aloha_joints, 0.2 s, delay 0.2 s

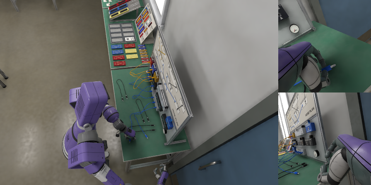R joints 59 46 -80 37 1 76 102, 475 -264 120, -10 86 -50, 80 37 47, 12, tips 18 28 106, 18 66 108, 6 43 74, -10 40 66. L joints 21 33 -60 118 1 -61 59, 309 1 18, -4 -23 -97, -97 25 -2, 1, tips 17 -35 106, 20 -55 108, 7 -46 62, -10 -43 55. Torso joints 525. Base. Camera 167 -446 1576, 17 50 -85, 98 -19 8
[0.366, 0.569, -1.043, 2.062, 0.018, -1.058, 1.034, 0.01, 0.017, -0.035, 0.106, 0.020, -0.055, 0.108, 0.007, -0.046, 0.062, -0.010, -0.043, 0.055, 1.024, 0.808, -1.389, 0.645, 0.017, 1.333, 1.788, 0.12, 0.018, 0.028, 0.106, 0.018, 0.066, 0.108, 0.006, 0.043, 0.074, -0.010, 0.040, 0.066, 0.525, 0.000, 0.000, 0.000]

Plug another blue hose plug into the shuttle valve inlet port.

[0.366, 0.569, -1.043, 2.061, 0.018, -1.058, 1.034, 0.00, 0.019, -0.045, 0.101, 0.021, -0.045, 0.102, 0.007, -0.045, 0.062, -0.010, -0.043, 0.056, 1.024, 0.808, -1.389, 0.645, 0.017, 1.333, 1.788, 0.12, 0.018, 0.028, 0.106, 0.018, 0.066, 0.108, 0.006, 0.043, 0.073, -0.010, 0.040, 0.066, 0.525, 0.000, 0.000, 0.000]
